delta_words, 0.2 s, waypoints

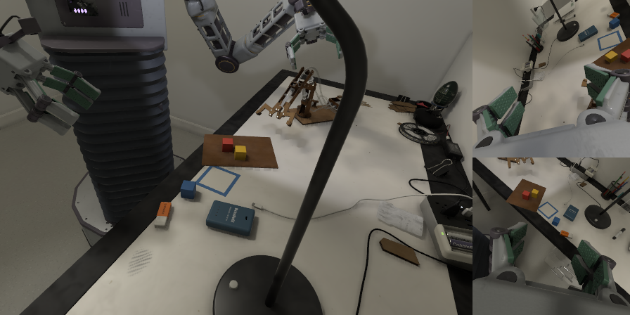R -273 249 427, 74 67 3, 7 -3 -100, 90. L 237 192 699, 11 52 -85, -92 37 11, 112. Camera 1184, 6 62 78, 100 -9 0

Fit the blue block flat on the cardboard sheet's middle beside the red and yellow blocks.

R right 40 down 13 near 2 cw 2 tipleft 3 close 17 L right 0
